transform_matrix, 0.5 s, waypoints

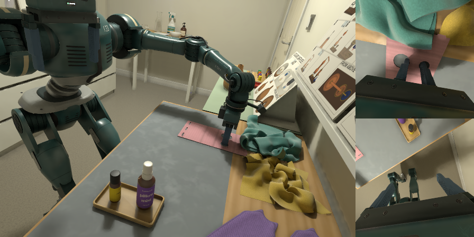R 349 -226 275, 0 0 -100, 0 -100 0, 110. L 603 173 12, 0 0 -100, 25 -97 0, 30. Base. Camera 778 -489 412, -44 77 -47, 82 55 14
right matrix: 1.000 -0.003 -0.001 0.349 -0.003 -1.000 0.003 -0.226 -0.001 -0.003 -1.000 0.275; gripper: 0.110
left matrix: 0.967 0.255 0.004 0.603 0.255 -0.967 0.001 0.173 0.004 0.000 -1.000 0.012; gripper: 0.030
base: 0.000 0.000 0.000

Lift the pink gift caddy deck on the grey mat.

right matrix: 0.956 -0.262 -0.132 0.371 -0.242 -0.958 0.151 -0.187 -0.166 -0.113 -0.980 0.235; gripper: 0.051
left matrix: 0.968 0.253 0.007 0.577 0.253 -0.968 -0.003 0.167 0.006 0.005 -1.000 0.012; gripper: 0.020
